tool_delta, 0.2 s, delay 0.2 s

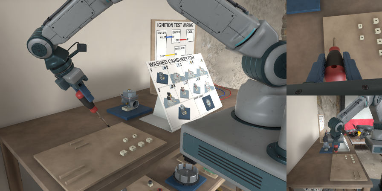R -193 233 739, 39 83 40, 71 1 -71, 31. Base. Camera 407, 0 30 96, 100 0 0

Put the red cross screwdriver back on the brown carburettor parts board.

R485503515500500500491 B500500500
